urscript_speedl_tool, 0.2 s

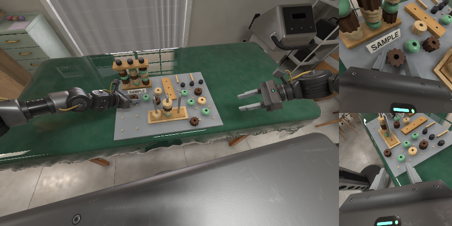R 306 421 322, -75 65 16, 20 0 98, 54. L -202 562 459, 49 64 59, 77 0 -64, 45. Camera 595, 0 84 54, 100 0 0

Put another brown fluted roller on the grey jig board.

speedl(in_tool([0.000, 0.000, 0.000, 0.00, 0.00, 0.00]), a=5) # right
rq_move(129) # right
speedl(in_tool([-0.002, -0.001, -0.001, 0.00, 0.00, 0.00]), a=5) # left
rq_move(115) # left
